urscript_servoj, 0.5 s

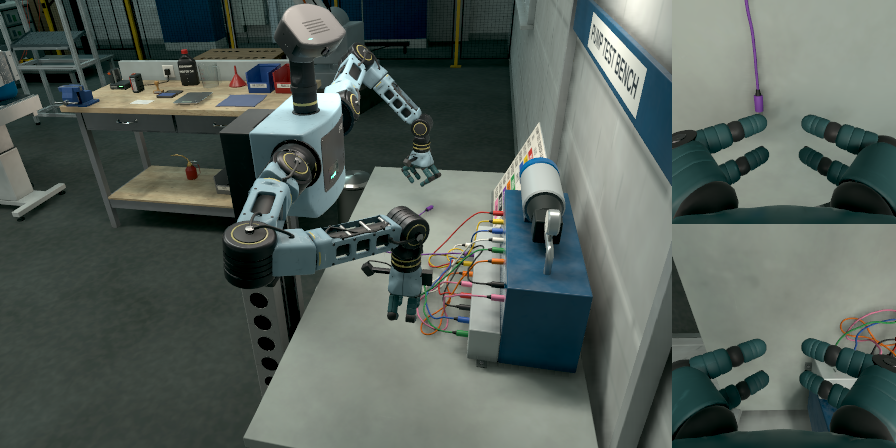R joints 51 88 -60 131 84 -85 -47, 349 -326 184, -1 1 -100, 0 100 1, 29, tips 19 -23 109, 19 23 109, -19 23 109, -19 -23 109. L joints 19 111 -63 112 97 -45 -26, 276 505 88, -1 -1 -100, -86 51 0, 29, tips 19 23 109, 19 -23 109, -19 -23 109, -19 23 109. Torso joints 811. Base. Camera 477 -1185 917, -26 83 -50, 96 26 -6
servoj([0.8937, 1.5312, -1.0415, 2.2817, 1.4611, -1.4751, -0.8209]) # right
rq_move(188) # right
set_thumb([0.019, -0.023, 0.109]) # right
set_index([0.019, 0.023, 0.109]) # right
set_middle([-0.019, 0.023, 0.109]) # right
set_ring([-0.019, -0.023, 0.109]) # right
servoj([0.3395, 1.9293, -1.0979, 1.9536, 1.6902, -0.7833, -0.4593]) # left
rq_move(189) # left
set_thumb([0.019, 0.023, 0.109]) # left
set_index([0.019, -0.023, 0.109]) # left
set_middle([-0.019, -0.023, 0.109]) # left
set_ring([-0.019, 0.023, 0.109]) # left
set_torso([0.811])
set_base([0.000, 0.000, 0.0000])

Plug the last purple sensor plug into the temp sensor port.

servoj([0.8964, 1.5309, -1.0392, 2.2987, 1.4592, -1.4805, -0.8046]) # right
servoj([0.3403, 1.9313, -1.1090, 1.9442, 1.7014, -0.7735, -0.4700]) # left
set_base([0.022, -0.044, -0.0005])
